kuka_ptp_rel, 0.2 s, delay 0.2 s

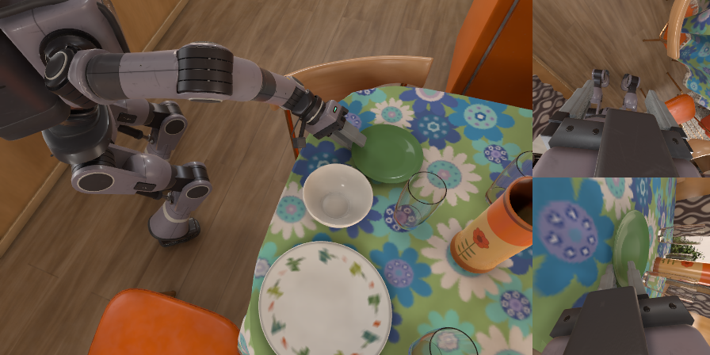R joints -67 140 22 92 39 -55 40, 567 -481 27, 58 -59 -57, 41 -40 82, 24. L joints 109 6 -77 80 107 -107 79, 404 -1 270, 0 0 -100, 0 -100 0, 94. Torso joints 255. Camera 223 -879 775, 12 47 -87, 91 -40 -9

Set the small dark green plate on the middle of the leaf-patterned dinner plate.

R: PTP_REL {A1 -0.02, A2 0.01, A3 0.01, A4 -0.06, A5 -0.02, A6 0.04, A7 -0.01}
R: GRIP(0.0)
